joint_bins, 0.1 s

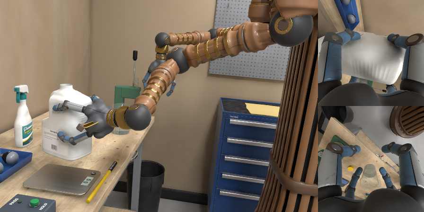R joints 67 84 -98 120 81 -86 -35, 576 -332 1111, 0 0 -100, 3 100 0, 90, tips 0 -55 179, 55 0 179, 0 55 179, -55 0 178. L joints -36 72 118 110 11 -99 116, 783 310 1109, 91 -33 -23, 40 64 65, 137, tips 0 75 179, 66 15 178, -16 -82 178, -82 -21 177. Torso joints 505. Camera 344 1256 1432, 13 -96 -24, -98 -16 8

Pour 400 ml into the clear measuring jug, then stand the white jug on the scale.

128 128 128 128 128 128 128 118 128 128 128 128 128 128 128 128 128 128 128 128 136 126 127 126 128 125 129 160 128 128 128 128 128 128 128 128 128 128 128 128 128
